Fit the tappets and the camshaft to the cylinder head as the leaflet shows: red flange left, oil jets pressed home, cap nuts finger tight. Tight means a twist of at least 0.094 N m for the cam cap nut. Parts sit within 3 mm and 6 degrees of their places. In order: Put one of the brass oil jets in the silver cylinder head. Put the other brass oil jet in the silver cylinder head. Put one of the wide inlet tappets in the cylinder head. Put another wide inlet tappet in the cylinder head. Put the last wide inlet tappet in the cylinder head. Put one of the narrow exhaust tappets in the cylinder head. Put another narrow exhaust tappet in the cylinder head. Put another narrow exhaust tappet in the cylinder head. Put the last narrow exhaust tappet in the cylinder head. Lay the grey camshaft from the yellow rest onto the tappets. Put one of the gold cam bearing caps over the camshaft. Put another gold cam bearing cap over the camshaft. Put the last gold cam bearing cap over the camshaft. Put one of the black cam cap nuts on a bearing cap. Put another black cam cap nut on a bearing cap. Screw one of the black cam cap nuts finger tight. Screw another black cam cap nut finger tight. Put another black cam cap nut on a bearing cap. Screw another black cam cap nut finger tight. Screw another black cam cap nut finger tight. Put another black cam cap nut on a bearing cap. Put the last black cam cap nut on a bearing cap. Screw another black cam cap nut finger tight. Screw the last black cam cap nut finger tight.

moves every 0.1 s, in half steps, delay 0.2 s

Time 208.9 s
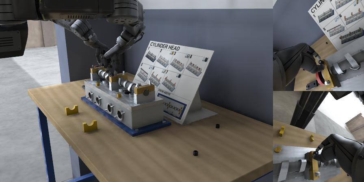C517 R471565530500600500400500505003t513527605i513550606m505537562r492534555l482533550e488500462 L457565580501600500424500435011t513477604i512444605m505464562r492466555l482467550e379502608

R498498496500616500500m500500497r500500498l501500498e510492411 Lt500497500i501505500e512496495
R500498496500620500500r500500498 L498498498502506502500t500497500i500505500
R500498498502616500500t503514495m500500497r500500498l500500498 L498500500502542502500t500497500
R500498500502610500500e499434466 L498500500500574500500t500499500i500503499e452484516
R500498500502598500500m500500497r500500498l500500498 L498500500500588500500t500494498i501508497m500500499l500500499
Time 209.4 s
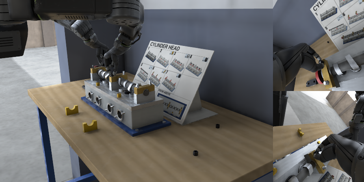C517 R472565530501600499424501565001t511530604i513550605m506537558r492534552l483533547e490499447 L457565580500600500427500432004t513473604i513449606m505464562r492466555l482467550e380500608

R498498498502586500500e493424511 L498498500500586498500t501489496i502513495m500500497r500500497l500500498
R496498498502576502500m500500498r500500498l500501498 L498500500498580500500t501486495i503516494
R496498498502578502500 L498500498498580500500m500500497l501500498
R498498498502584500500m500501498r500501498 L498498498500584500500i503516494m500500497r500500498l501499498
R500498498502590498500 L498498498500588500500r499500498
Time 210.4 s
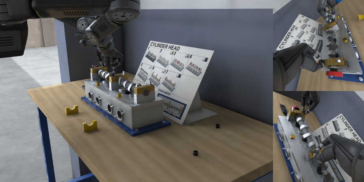C517 R471565530499600500555501583001t513530604i513550605m506538553r492535548l482534544e490496445 L457565580499600501415498553001t513471604i514451606m506463556r491466550l482467545e372494610

R500498498 L500498496498604500500m500499499r500499498l500499499e574526477
L498498496498588500500
L498498498498568500500
L498498498500550502500
L498498498500530502500
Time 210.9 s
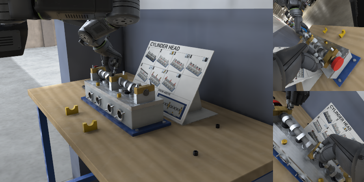C517 R471565530500600500574500567002t512529604i513550605m506538553r492535548l482534544e489499450 L457565580501600500478500598002t513471604i514451606m506463553r492465547l482465543e383501607

hold
hold
hold
R500498498500494500500t502510497i502492497r500501499 L498498498502494500500t501492497i501511496
R500498498500482500500t500502499i500498499r500500499 L498498498502482500500t500498499i500503499
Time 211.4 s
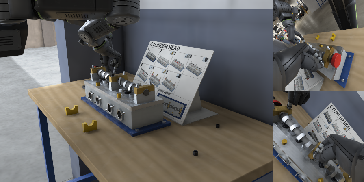C517 R471565530500600500574500567002t512529604i513550605m506538553r492535548l482534544e489499450 L457565580500600499502501600002t513471604i514451606m506463553r492465547l482465543e389503604

R500498498500448500500t500499500i500501500r500499500e501480468 L498500500502448500500t500501500i500499500e462490517
R498500498500414500500i499502500r500500501 L498500500500414500500t500501500i500498500
R498500498500390500500t500499500i500502500 L498498500500392498500t500502500i500498500
R496498498500384502500t500498500i500502500e496434480 L498496500498386498500t501503500i500498500e430466522
R498496498502398502500t499497500i500502500 L498496498498398498500t500505500i499495499m500501502r500500501l500500501
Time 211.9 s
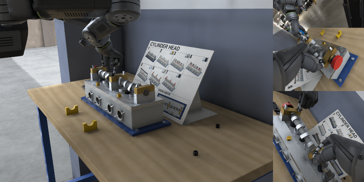C517 R472565530500600499552501585005t513527604i513551605m506538553r492534548l482534544e490496445 L457566580499600501474499596005t512473604i514448606m506463553r492465547l482465543e383501607

R502494500504416502500i500501500e492428527 L498496498498414498500m500500505r500502503l500501503
R504494502504428500500e499484514 L498498498500426498500t500502501i499497500m500501506r500501505
R504496502502428500500t500499500m500499502r500499501l500500501e505546494 L496498498500426498500i499500500m500500505r500501503l501502503e494462499
R498498498502420500500m500499505r500500503 L497498494498422498500m500500504r500500502l501501503
R496498496502412502500t501499500i500501500r500499503l500499504 L499498494498414498500m500500502r500500502l501501502
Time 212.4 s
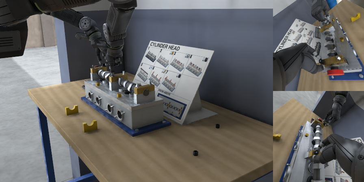C517 R472565530500600499479501598009t512524604i513555605m506538553r492535548l482534544e489483444 L457565580499600501414499551012t512478604i513443605m506463558r492466550l482466546e372492610

R496498498502402502500m500498504l500499503 L500496496500402498500m500500502
R496498500502392502500t500499500m500500505r500500502e499552560 L502496498500390498500r500500502l500500501
R496498500502398502500r500500502l500500501 L502496500502382496500r500500502l500500501e549532492
R498498500500412502500l500500501 L500496500502384496500t500497500i500502500r500500502l500500502
R498498500500430500500m499500502r499500502l500500501 L500496498502412498500t500494500i500505500l500500501e562506485
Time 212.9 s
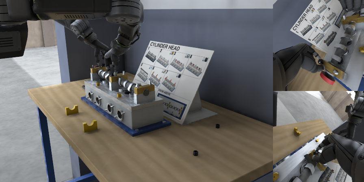C517 R472565530500600500421501561010t513523604i513556605m506536559r492534552l482533547e490499447 L456565579499600500401499484012t513478605i513444605m506464562r492466554l482468549e372494610

R498502498500446498500r499500502l501500502e491502551 L498500496502448500500
R498498498500466498500r500500502 L498500498502478500500t500494500i501505500
Re497512516 Lt500500499i501505500
Rt500503500i500498500l500500501e498528502 Lt500500499i500505500
R498500498500494500500t500505500i500496500 Lt500494499i500503499
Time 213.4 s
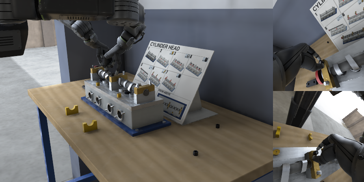C517 R472565530499600500401499512010t513523604i513556605m505536563r491534555l482533549e488501459 L457565580501600500428500431005t512473605i513449605m506464562r492466555l482468550e382496607

R500500498500490500500i500496500e497506510 L498498498500506502500t501488497i501507497m500500499r500500498l500499499
R498500498500490500500t500504500i500496500e499496516 L498498498500542502500i501507497m500500497l501500498e475488510
R498498498500502498500t500504500i500495500e500492502 L498498500500584500500t502491498i501506498r500500497l501500498
R498498498500542498500t500504500i499500500e507484468 L498498500500614500500t501491498i501507498m500500497l501500498
R498500498500582500500t500503499i500496499 L498500498500620500500t500489497i501508497m500500497r500500498l500500498
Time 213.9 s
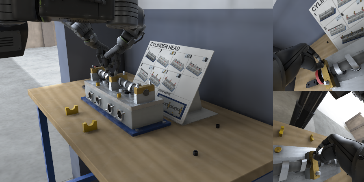C517 R472565530499600500400499505004t513528604i513553605m505536563r492534555l482533550e488503461 L457565580500600500423500437002t512472605i513450605m506463561r492466554l482467549e381496608

R500500498500598500500t501509497i502491497m500500498r500500498l500500498 L498500498500610500500t500488496i502510496r500500498l500500498
R498498496500592502500t502514495i503486495m500500497 L500498498498594498500i502513495m500500497r500500498l500500498
R498498496502584500500t502514495i502486495r500500497l501500498 L502496500498584498500t501487495i503515494r500500498
R498498498502584500500t503515495i502485495m500500497l501500498 L502498502500582498500t501486495i503516494m500500498r500500498l500499498
R500498498502586500500r500500498 L502498500500584498500m500500498r500499498
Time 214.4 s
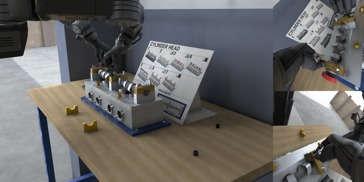C517 R472565530500600499417501555001t512530604i514550605m505536561r492534554l482533549e490500449 L456566579498600501401498517001t513470604i513449605m506463557r492466551l482467546e372488610

R500498498502588500500m500500497r500500498l500500498e497434486 L500498498498588498500
R500498498502584500500t503514495i501485494r500500498l500500498e493414509 L500498498496586498500
R496498498500578500500t503513495m500500497r500500498 L500498498498582500500t499486495m500499499r499499499l500499499
R496498498500576502500 L500498496498578500500
R496500498500588502500m500500498r500500498l500501498 L500498496500576500500
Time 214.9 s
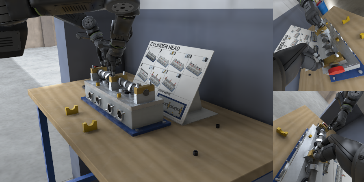C517 R472565530501600499469501595001t512530604i514551606m505536557r492534551l482533546e489488443 L457565580500600501432499574001t514470604i514450605m506463554r492465548l482466544e375495610

R498498498502606498500 L498498496500576500500
R500498498502620498500m500501498r499501498e506566527 L498496496502568500500e556510479
R500498500504624496500t503512496i502487495e503544558 L498498498500558502500t499488496i501513496r500499499
R500498500502588498500t501505499i501495499m501500500r500500501 Lt500494498i501505498
R498498500502536498500t499500500i500501500m500499501 L498498498502506502500t501500500i500499500r500501500
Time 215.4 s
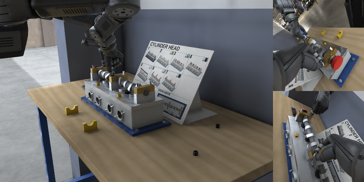C517 R471565530499600499541502591001t512530604i513550605m505537554r492534548l482534544e490494443 L457565580501600500485500599002t514471605i514451605m506462553r491465548l482465543e385501606

R498498498500472498500i500502500 L498498498502462500500t500501500i501499500r500501501
R498500496498424500500t500500499i499503500e500474460 L498498498502422500500t500502500i500499500e442484523
R498500496498394500500t500499499i499503500 L496498498500394500500t499502500i500498500
R498500496500384500500t500496500i499504500m500500501l500500501e494432479 L496498500500386500500t500504500i500496500
R500498498502396502500t500495500i500503500m500499503r500500503l500498502e494448495 L496498498498398498500t499505500i499495500m500501504r500500503l501502502e449460513
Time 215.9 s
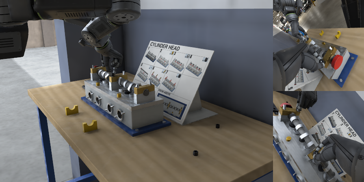C517 R471565530500600500555501583004t512528605i513552605m505536554r492534549l482534544e490495446 L457565580500600501477499597005t514473605i514448605m506462553r491465548l482465543e384500607

R502494500502416502500i500502500m500500505l500499504e487414533 L498498498498416498500t499503500i499497500m500500505r500501503l500502504
R504494500504432500500t501498500r500499503e491442533 L498498498498430498500i499499500m500500505
R506494503504438498500m500500503r500500502l500500502e501506506 L498498498500436498500m499500505r500502503l500500502e496458498
R502496502502434500500i500499500m500500502r500500502l500500501 L496498496500432500500m499500502l501500501e494482499
R498498498500424502500m500500502r500500502l500500501 L497498494500426500500m500500502r500500502l501500501
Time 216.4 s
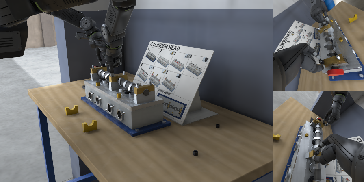C517 R471566530500600499483501598011t512523604i513557606m505536559r492534552l482533547e488481446 L457566580500600500417499555012t513478605i513443605m506463558r491466551l482467546e373490610

R498498496502416502500l500500501 L500498496500418500500m500500502r500500502l500500501
R496498496502402502500m500501502r500500501l500500501 L500498498500404498500l500500501
R496498500502394502500r500500501l501500502 L500496502500390496500r500500501l500500501
R496498500502400502500e496528570 L502496502502382496500r500499501l500500501e551532492
R498500500500416500500 L500496500502388498500t500495500i500504500r500499501l500500502
